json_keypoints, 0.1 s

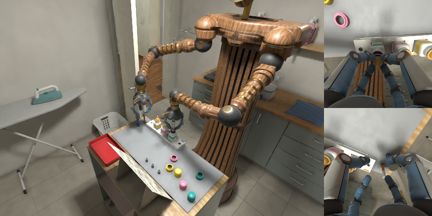R 541 -416 194, 0 0 -100, -34 -94 0, 65, tips 0 -42 179, 42 0 179, 0 42 179, -42 0 179. L 459 -145 158, 0 0 -100, 66 -75 0, 26, tips 0 22 178, 22 0 179, 0 -23 179, -23 0 179. Base. Camera 1236 554 1058, -56 -60 -57, -74 67 2
{"right": {"points": [541.3, -415.4, 313.6, 555.8, -375.8, 193.6, 527.0, -455.7, 193.7], "thumb": [0.0, -42.1, 179.1], "index": [42.4, 0.3, 179.1], "middle": [-0.1, 42.4, 178.9], "ring": [-42.1, -0.2, 178.8]}, "left": {"points": [459.1, -145.7, 277.9, 473.9, -162.4, 157.8, 443.9, -128.1, 158.0], "thumb": [0.0, 21.8, 178.5], "index": [22.3, 0.0, 178.7], "middle": [-0.2, -23.4, 178.7], "ring": [-22.5, 0.2, 178.8]}, "base": [0.0, 0.0, 0.000]}

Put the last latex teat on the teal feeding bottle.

{"right": {"points": [541.3, -414.8, 313.8, 555.7, -375.3, 193.7, 527.1, -454.9, 193.9], "thumb": [0.0, -42.2, 179.3], "index": [43.2, 0.3, 179.3], "middle": [-0.1, 42.9, 179.4], "ring": [-41.5, -0.2, 179.0]}, "left": {"points": [458.7, -144.2, 276.4, 468.9, -156.2, 156.4, 448.5, -132.9, 156.4], "thumb": [0.0, 17.9, 176.7], "index": [16.2, -0.3, 175.9], "middle": [0.0, -17.1, 175.8], "ring": [-15.9, 0.1, 176.0]}}
